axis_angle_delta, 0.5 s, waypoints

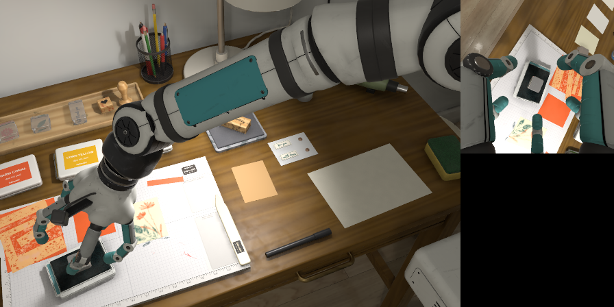R 413 651 893, 2 55 -84, 94 -30 -17, 95, tips 0 -56 147, 53 -17 146, 32 45 147, -33 45 147, -53 -18 146. Camera -65 578 1589, 60 -24 -76, -37 -93 -1

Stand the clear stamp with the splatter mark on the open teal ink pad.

position: -1.9 -2.9 2.6; rotation: -0.27 0.00 -0.96 4.5; gripper: 9.6; thumb: 0.0 0.1 0.0; index: 0.0 0.0 0.0; middle: 0.0 0.0 0.0; ring: 0.0 0.0 0.0; little: 0.0 0.0 0.0
